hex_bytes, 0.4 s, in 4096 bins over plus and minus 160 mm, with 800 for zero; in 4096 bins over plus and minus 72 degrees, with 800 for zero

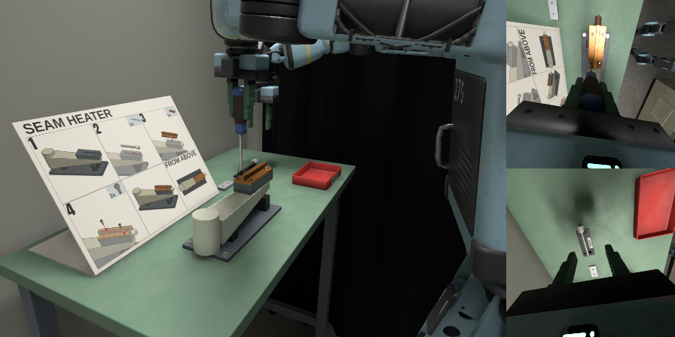R 21 229 1084, 1 100 0, 89 -1 -46, 52. L -26 132 746, -1 100 1, 79 1 -61, 29. Base. Camera 1239, 0 33 94, 100 -1 0

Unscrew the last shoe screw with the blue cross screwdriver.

8008008008008008008608188177FF8097FC294FF7800800800
